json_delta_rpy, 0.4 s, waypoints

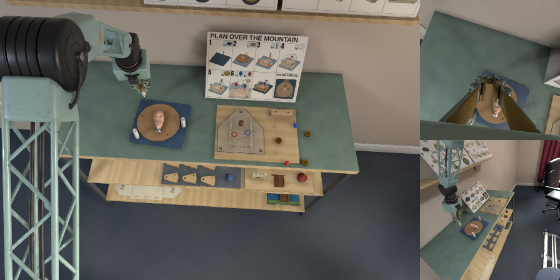R 994 30 964, 25 4 -97, 17 -99 0, 16. Base. Camera 219 -289 2021, 46 2 -89, 6 -100 1

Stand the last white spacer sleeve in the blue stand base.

{"arm": {"position": {"x": -1.7, "y": 1.0, "z": -8.9}, "rotation": {"roll": -0.5, "pitch": -0.5, "yaw": 0.0}, "grip": 0.05}, "base": {"forward": 0.0, "left": 0.2, "turn_left": 0.0}}
